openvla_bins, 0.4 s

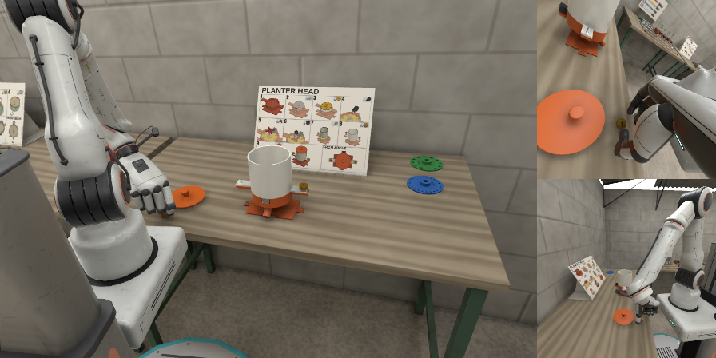R -327 100 1048, 7 85 52, 68 34 -65, 22, tips 24 36 154, 24 97 156, 9 62 105, -14 57 94, -30 55 84. Base. Camera 627, -7 -85 -52

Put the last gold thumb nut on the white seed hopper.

130 133 131 129 129 130 41 128 128 128 128 128 128 128 128 128 128 128 128 128 128 128 128 128 128
